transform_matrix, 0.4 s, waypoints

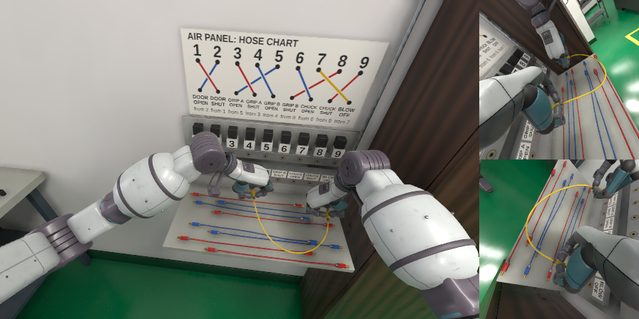R 822 -165 127, 33 -37 -87, -9 91 -42, 0, tips 25 46 133, 27 72 136, 9 56 79. L 740 72 162, 22 2 -98, -62 78 -13, 0, tips 25 -44 134, 27 -72 135, 9 -56 79. Base. Camera 276 -102 708, 70 35 -63, 48 -88 4
right matrix: -0.942 -0.086 0.325 0.822 -0.210 0.906 -0.368 -0.165 -0.263 -0.415 -0.871 0.127; gripper: 0.000; thumb: 0.025 0.046 0.133; index: 0.027 0.072 0.136; middle: 0.009 0.056 0.079
left matrix: -0.754 -0.619 0.219 0.740 -0.631 0.775 0.017 0.072 -0.181 -0.125 -0.975 0.162; gripper: 0.000; thumb: 0.025 -0.044 0.134; index: 0.027 -0.072 0.135; middle: 0.009 -0.056 0.079
base: 0.000 0.000 0.000

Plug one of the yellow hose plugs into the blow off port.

right matrix: -0.950 0.182 0.254 0.814 0.100 0.947 -0.306 -0.142 -0.297 -0.266 -0.917 0.123; thumb: 0.027 0.055 0.128; index: 0.028 0.065 0.132; middle: 0.009 0.055 0.079
left matrix: -0.551 -0.812 0.196 0.712 -0.816 0.573 0.078 0.132 -0.175 -0.117 -0.978 0.149; thumb: 0.025 -0.051 0.130; index: 0.028 -0.064 0.131
